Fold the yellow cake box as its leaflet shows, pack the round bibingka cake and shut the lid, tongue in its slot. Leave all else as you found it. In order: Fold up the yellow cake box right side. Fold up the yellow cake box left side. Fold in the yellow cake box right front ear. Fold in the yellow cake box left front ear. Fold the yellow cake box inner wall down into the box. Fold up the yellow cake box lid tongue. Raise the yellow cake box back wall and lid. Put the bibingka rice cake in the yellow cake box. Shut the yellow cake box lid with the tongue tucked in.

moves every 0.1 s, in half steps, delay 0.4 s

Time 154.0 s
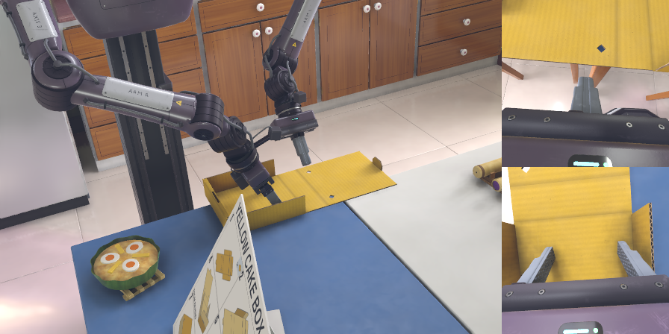C531 R495692523540591515536500407089e398601505 L517697565524575438407500465000e539584631

L504498483
L501496489
L498490494
L497484500
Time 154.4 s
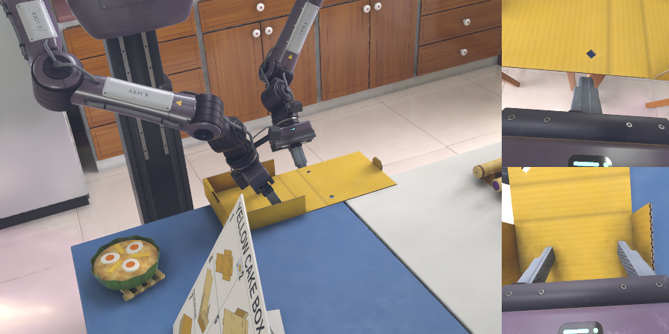C531 R495692523540591515536500407089e398601505 L515701558525571434406500465000e536592629

L496480501
L496478501
L496476498
L493476498
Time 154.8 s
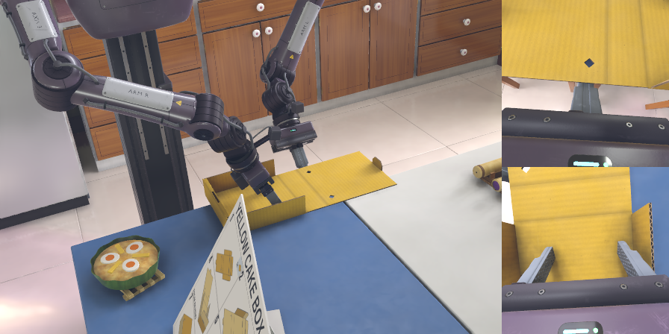C531 R495692523540591515536500407089e398601505 L516699556525571434407500465000e537591628

L492474497
L489474496
L488476495
L486478493
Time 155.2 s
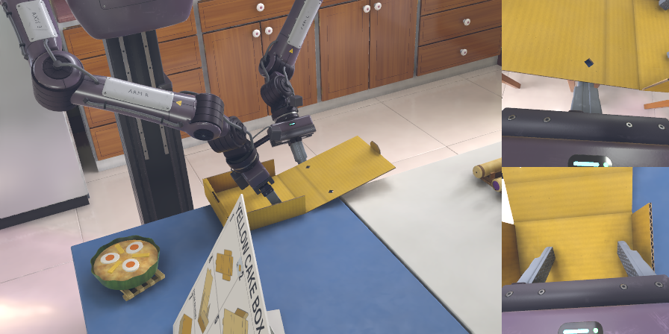C531 R495692523540591515536500407089e398601505 L515695556525571434407500465000e538588629

L483478493
L482478492
L479480491
L479482491
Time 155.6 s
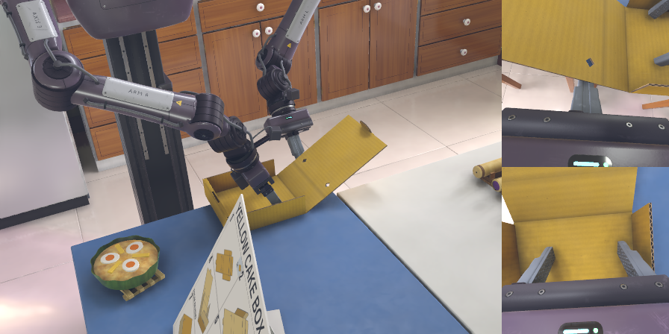C531 R495692523540591515536500407089e398601505 L513690556525571434407500464000e539586629

L478484490
L477486491
L475488490
L475492490
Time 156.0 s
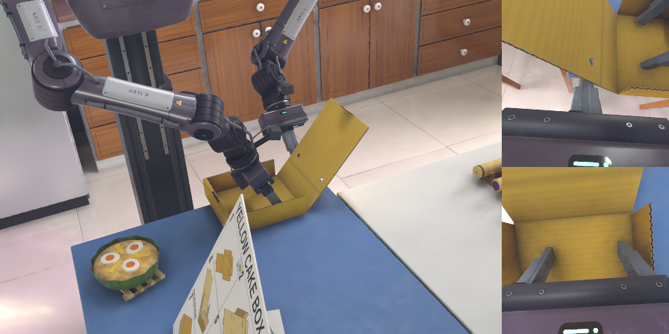C531 R495692523540591515536500407089e398601505 L510686554525571434407500464000e539585629

L477494491
L478494493
L478496493
L479498494
